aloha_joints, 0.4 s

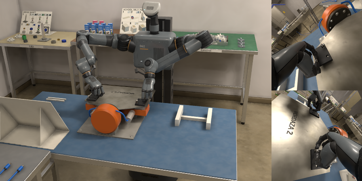R joints 68 92 -71 115 118 -48 -34, 534 -255 117, -2 -1 -100, 46 89 -1, 3, tips 17 31 107, 25 57 109, 6 44 68, -13 42 60. L joints 106 59 -111 130 52 -66 113, 526 58 118, 1 0 -100, -99 -13 -1, 2, tips 17 -32 108, 25 -57 109, 6 -44 68, -13 -41 61. Torso joints 587. Base. Camera 2228 515 990, -87 -27 -41, -28 96 -3
[1.846, 1.037, -1.934, 2.275, 0.913, -1.153, 1.969, 0.02, 0.017, -0.032, 0.108, 0.025, -0.057, 0.109, 0.006, -0.044, 0.068, -0.013, -0.041, 0.061, 1.180, 1.604, -1.238, 2.000, 2.052, -0.835, -0.593, 0.03, 0.017, 0.031, 0.107, 0.025, 0.057, 0.109, 0.006, 0.044, 0.068, -0.013, 0.042, 0.060, 0.587, 0.000, 0.000, 0.000]

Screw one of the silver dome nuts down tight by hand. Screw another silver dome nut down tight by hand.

[1.835, 1.161, -1.986, 2.272, 0.833, -0.797, 1.531, 0.01, 0.018, -0.034, 0.106, 0.025, -0.055, 0.108, 0.006, -0.044, 0.068, -0.013, -0.041, 0.060, 1.184, 1.681, -1.316, 2.160, 1.674, -0.679, -0.006, 0.00, 0.017, 0.033, 0.107, 0.025, 0.054, 0.107, 0.006, 0.044, 0.068, -0.013, 0.042, 0.060, 0.587, 0.000, 0.000, 0.000]
